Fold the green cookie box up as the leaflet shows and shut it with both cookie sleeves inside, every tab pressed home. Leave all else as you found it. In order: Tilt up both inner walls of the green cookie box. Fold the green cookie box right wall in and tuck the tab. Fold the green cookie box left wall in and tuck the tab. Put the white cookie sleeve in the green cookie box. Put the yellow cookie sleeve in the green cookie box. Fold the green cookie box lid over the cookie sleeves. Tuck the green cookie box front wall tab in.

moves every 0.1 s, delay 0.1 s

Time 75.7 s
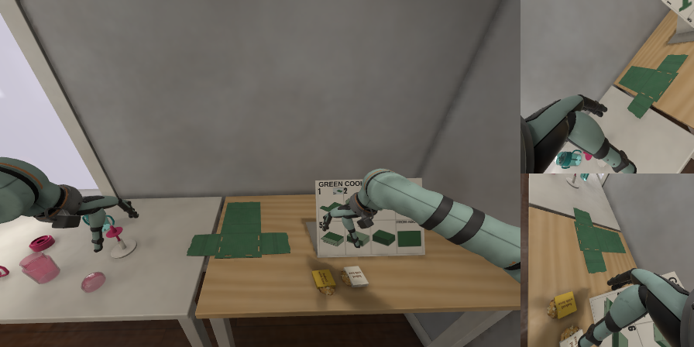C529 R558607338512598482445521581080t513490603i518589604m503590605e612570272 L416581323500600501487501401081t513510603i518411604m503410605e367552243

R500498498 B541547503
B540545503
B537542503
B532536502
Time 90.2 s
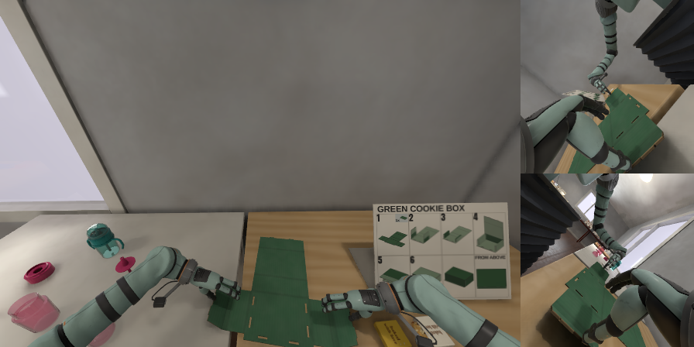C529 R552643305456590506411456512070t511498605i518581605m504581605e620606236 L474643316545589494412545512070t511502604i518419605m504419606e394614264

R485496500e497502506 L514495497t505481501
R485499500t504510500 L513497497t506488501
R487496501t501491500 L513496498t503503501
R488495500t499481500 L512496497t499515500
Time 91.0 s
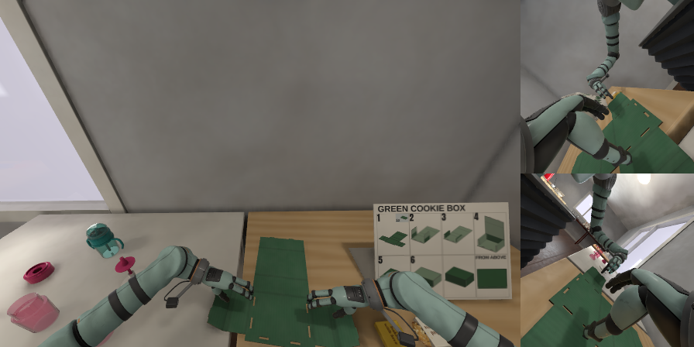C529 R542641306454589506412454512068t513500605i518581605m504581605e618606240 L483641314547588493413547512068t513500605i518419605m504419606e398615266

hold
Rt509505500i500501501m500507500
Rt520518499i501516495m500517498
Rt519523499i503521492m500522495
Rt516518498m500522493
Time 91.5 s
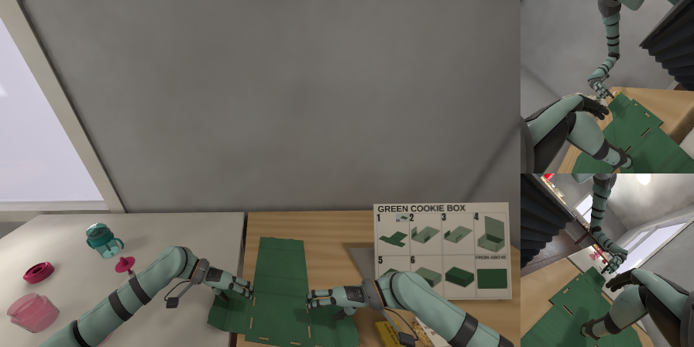C529 R542641306454589506412453512070t522504605i518585605m504588605e618606239 L483641314547588493413548512070t513502605i518419605m504419606e398616266

Rt513510497i503516490m500520490
Rt511504497i502514490m500516492
Rt510502497i502514489m500511494
Rt510502496i501512488m500508495
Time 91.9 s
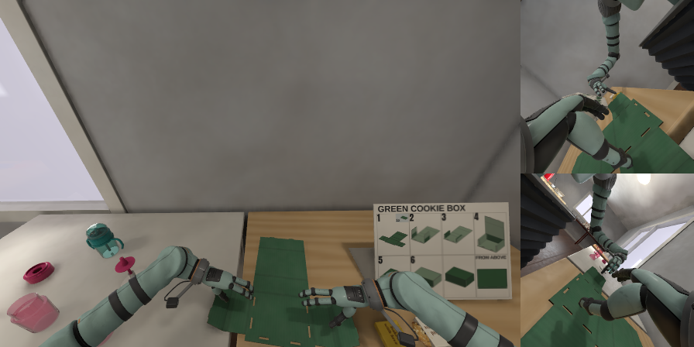C529 R542641306454589506412453512078t541522602i521608593m503615595e618606239 L483641314547588493413548512070t513502605i518419605m504419606e398616266

Rt509502496m500507495
Rt509501496m500507495
Rt508501496i500503496m500506496
Rt507501496m500503497
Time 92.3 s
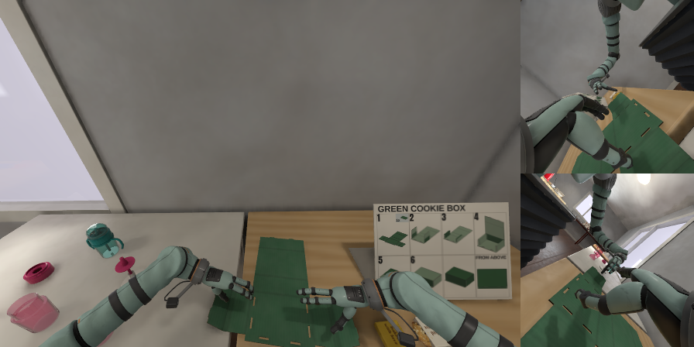C529 R542641306454589506412453512080t553523597i522618584m503626588e618606239 L483641314547588493413548512070t513502605i518419605m504419606e398616266

R501499500t509502495 L500498499500499500500t500499500i500502500m500502500
R507501502500501500500t512503492 L503499498500493500500t500497500i500504500m500504500
R513503504t514504489 L506500497500486500500i500504500
R515504504500502500500t513505488 L508500496501483500500i500504500m500504500e500511480
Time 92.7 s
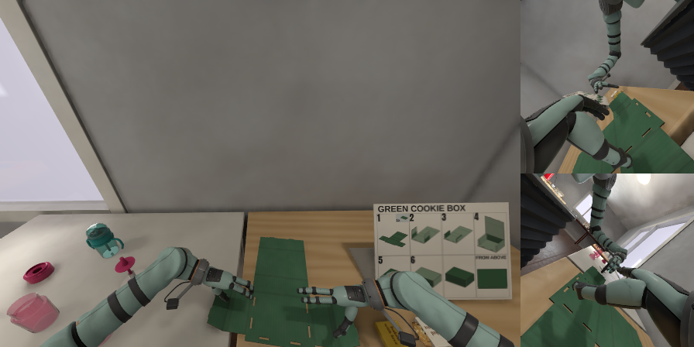C529 R543641306454589506412454512080t564526591i522619584m503629586e618606239 L484641314547588495412548508067t513501605i518421605m504421606e397616264

R515504504t510504490 L508500496501482500500t500498500i500504500m500504500
R514504504500502499500 L508500497501482499500i500504500m500505500
R514504505500502499500 L508500497501483499500t500498500i500504500m500505500
R515504504500502500500 L508500497500483499500i500504500m500505500
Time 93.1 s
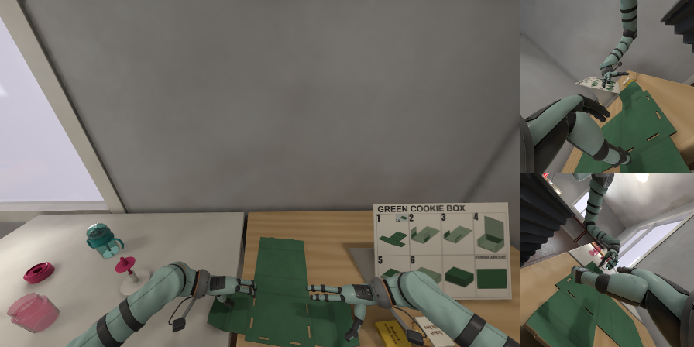C529 R550644309454589507413454515080t578531578i522619584m503629586e619606238 L487642314547588508413548485059t513498605i518426605m504426606e397621256

R515504503500502500500 L508500497500482499500t500498500i500505500m500505500
R515504501500503500500 L508500497501482500500i500505500m500505500
R515504500 L508500497501483500500t500498500i500505500m500506500
R515503499500502499500 L508500497501483500500i500505500m500506500
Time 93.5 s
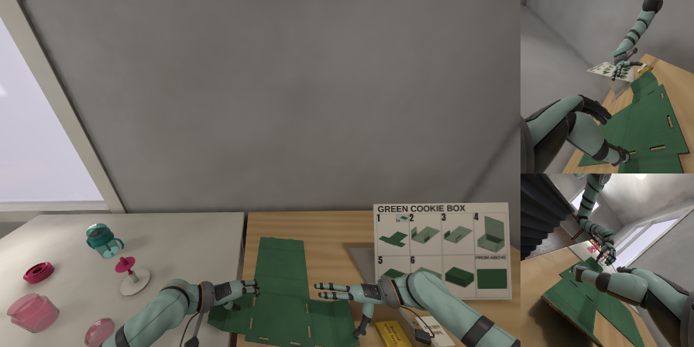C529 R556646310454589509413454518080t579531577i522619584m503629585e619607236 L491642313544587520421549463051t513496605i518432605m504432606e401627246

R514503499500503499500 L508501498501482500500t500498500i500505500m500506500
R513505498 L508500498501482500500i500505500m500506500
R511506498500502500500 L508500497501482500500t500498500i500506500m500506500
R507507499 L507500496501482500500t500497500i500506500m500506500
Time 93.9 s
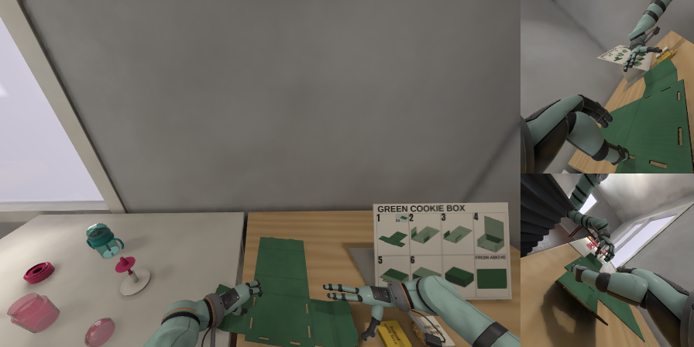C529 R563648310455589510414454520080t579531577i522619584m503629585e620606234 L494643313538587532434550444043t513494605i518438605m504440606e416636233

R504509500 L508501496500482500500i500506500m500506500e540507472
R502508500 L509503497500483500500t500497500i500506500m500506500e536503477
R501506500 L510506498501484500500t500497500i500506500m500506500e534500479
R500505500 L514516498501488501500t500496500i500506500m500506500e522499487
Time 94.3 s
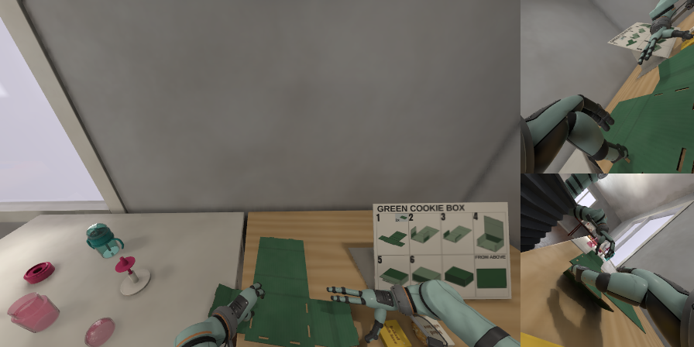C529 R565652310455589510414454522080t579531577i522619583m503629585e619608234 L497644312529587541451550428033t513491605i518445606m504447606e434639220

R499505499 L517525498501493501500t500494499i500506499m500506499e509500497
R498505500 L515525499t500493499i500506499m500506499e501501505
R498504500 L511519501t500493500i500505500m500506500e497501508
L505510501t500494500i500504500e497501506
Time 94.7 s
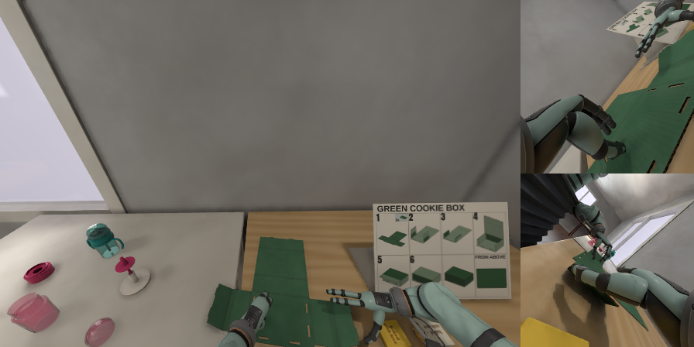C529 R565655310455589510414454522080t579531577i522619583m503629585e617609234 L504653312523586545460550423019t513485604i518452605m504454605e439639218

Lt500496501i500504500
Lt501497501
Lt501497501i500502500
Lt500497501
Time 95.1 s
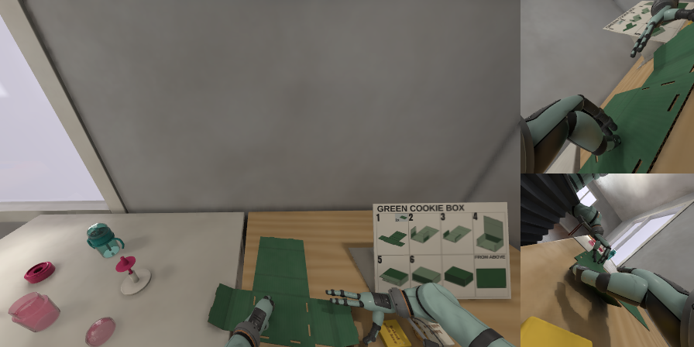C529 R565656311455589511414454521080t579531577i522619583m503629586e617610235 L505655313523586545460550423003t512474604i518457605m504458606e439639220

L499500500500500500500t500497501i500501500
Lt500497501
R498497500 Lt500496500
Lt500495500
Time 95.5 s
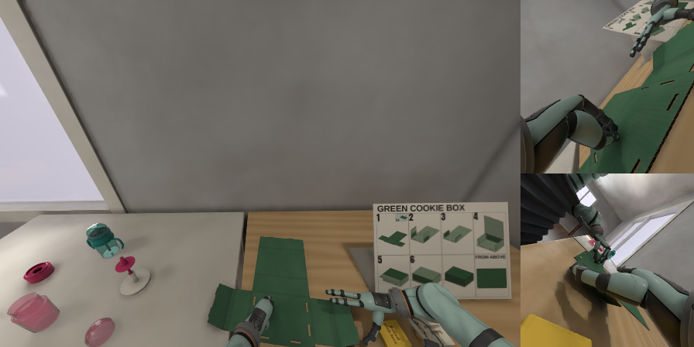C529 R565656310455589510414454522080t579531577i522620583m503629585e617610234 L505656312523587544460550423000t513469604i518458605m504458606e439639219

Lt500495499i500504499m500502499
Lt502482492i499513494m500506496
Lt503474486i498519490m500509494
Lt506467479i498523486m501511493
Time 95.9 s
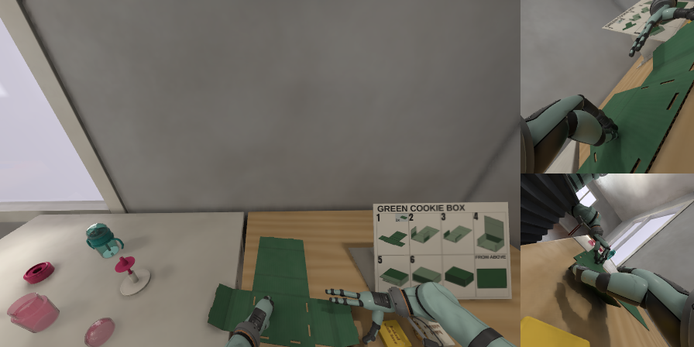C529 R565656311455589510414454522080t579531577i522620583m503629586e617610234 L505656312523587544460550423000t512465604i517459605m504460605e439639219

Lt508462474i499526483m501512492
L499501499
L499505499t508468477i497522485
L499507499i497521486
